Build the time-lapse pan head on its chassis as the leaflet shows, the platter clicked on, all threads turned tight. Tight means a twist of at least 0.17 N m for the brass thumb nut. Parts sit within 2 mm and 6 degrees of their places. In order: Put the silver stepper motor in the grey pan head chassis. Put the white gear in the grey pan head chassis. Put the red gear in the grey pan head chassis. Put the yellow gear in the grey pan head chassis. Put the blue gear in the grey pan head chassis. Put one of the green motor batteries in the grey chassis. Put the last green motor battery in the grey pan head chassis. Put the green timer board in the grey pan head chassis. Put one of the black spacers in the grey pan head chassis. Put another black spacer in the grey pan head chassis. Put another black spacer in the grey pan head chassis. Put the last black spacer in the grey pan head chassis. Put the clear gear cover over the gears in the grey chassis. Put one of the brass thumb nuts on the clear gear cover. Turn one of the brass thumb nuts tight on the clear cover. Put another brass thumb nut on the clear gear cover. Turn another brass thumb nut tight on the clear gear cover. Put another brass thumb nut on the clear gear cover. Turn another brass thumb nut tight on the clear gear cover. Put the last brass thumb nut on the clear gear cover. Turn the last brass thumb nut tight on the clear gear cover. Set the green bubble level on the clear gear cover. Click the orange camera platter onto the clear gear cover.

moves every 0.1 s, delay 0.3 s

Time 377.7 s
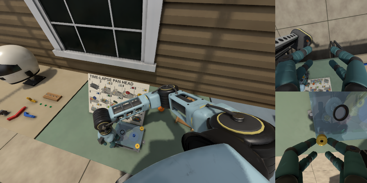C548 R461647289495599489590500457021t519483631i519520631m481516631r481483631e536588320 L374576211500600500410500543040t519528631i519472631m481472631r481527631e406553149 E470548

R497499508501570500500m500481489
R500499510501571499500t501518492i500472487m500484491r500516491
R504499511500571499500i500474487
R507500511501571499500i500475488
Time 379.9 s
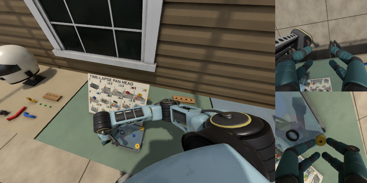C548 R460647297491599509429500429024t516480630i519520630m481512629r481487629e538602310 L374576211500600500410500543040t519528631i519472631m481472631r481527631e405553149 E470548

Rt500502500m500503501
hold
hold
hold
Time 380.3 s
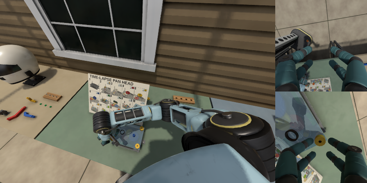C548 R460647296492599508429500429030t519476631i519523631m481521630r481478631e538601310 L374576211500600500410500543040t519528631i519472631m481472631r481527631e406553149 E470548

hold
R501495500
R502489500
R504480500500499500500
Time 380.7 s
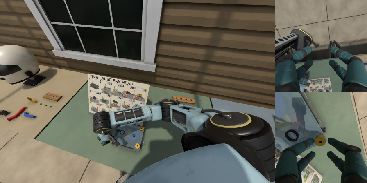C548 R460647297492599508429500429029t519477631i519523631m481522631r481478631e538601310 L374576211500600500410500543040t519528631i519472631m481472631r481527631e406553149 E470548

R507473501500498500500
R516470505500494500500
R526471508500489500500t500497500i500503500m500503500r500496500
R541478513500483500500
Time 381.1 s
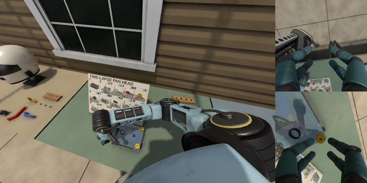C548 R460642297491599508430500429029t519477631i519523631m481522631r481478631e538600311 L374576211500600500410500543040t519528631i519472631m481472631r481527631e406553149 E470548

R554486516500478500500r500497500
R564493519500474500500
R570497520500471500500
R572499521500470499500
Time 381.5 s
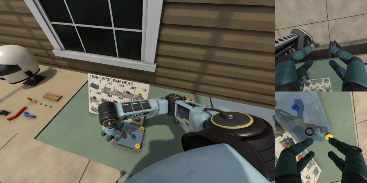C548 R472634300489599507443500418034t519475631i519525631m481525631r481475631e550596316 L374576211500600500410500543040t519528631i519472631m481472631r481527631e406553149 E470548

R573500521500470499500
R574501521500470499500
R575501521499470499500
R575500520499470499500
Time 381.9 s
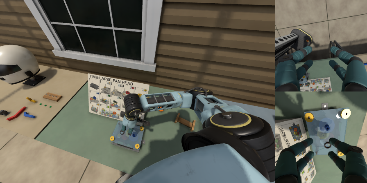C548 R497634308487599503477500403035t519474631i519526631m481525631r481475631e576586316 L374576211500600500410500543040t519528631i519472631m481472631r481527631e405553149 E470548

R575500521500470500500
R575500521500470500500
R573500521500470500500
R566500524500470500500
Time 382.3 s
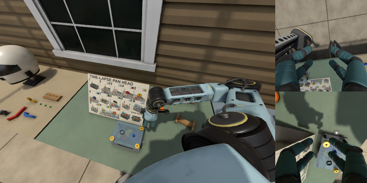C548 R519634314488599499508500400035t519474631i519526631m481525631r481475631e600564306 L374576211500600500410500543040t519528631i519472631m481472631r481527631e405553149 E470548

R554501529501470500500
R535504536500470500500
R516507543500470500500
R495510551500470500500
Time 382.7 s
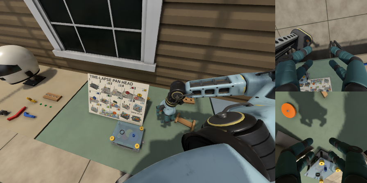C548 R541634322488599495542500409035t519474631i519526631m481525631r481475631e608544295 L374576211500600500410500543040t519528631i519472631m481472631r481527631e405553149 E470548

R479512556501469500500
R469513560501469500500
R464514561501470500500e457560539
R462514561501470500500e448552539
